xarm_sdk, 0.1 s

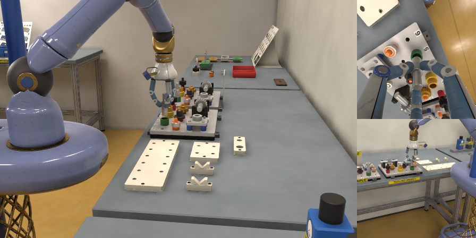R 332 397 92, 0 0 -100, -50 86 0, 15, tips 0 -15 145, 14 8 146, -14 8 146. Base. Camera 574 -897 446, -14 94 -30, 99 15 -1
arm.set_servo_cartesian([331.6, 397.3, 91.8, 179.8, -0.1, -149.7])
arm.set_gripper_position(92)
arm.move_thumb(0.0, -14.7, 145.1)
arm.move_index(14.2, 7.7, 146.2)
arm.move_middle(-14.2, 8.1, 146.1)
base.move(0.0, 0.0, 0.0)

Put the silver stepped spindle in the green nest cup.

arm.set_servo_cartesian([331.3, 397.9, 89.0, 179.5, 0.0, -149.7])
arm.set_gripper_position(6)
arm.move_thumb(0.0, -0.2, 137.6)
arm.move_index(-9.7, -4.3, 130.3)
arm.move_middle(9.6, -2.2, 132.1)
base.move(0.0, -0.2, 0.0)
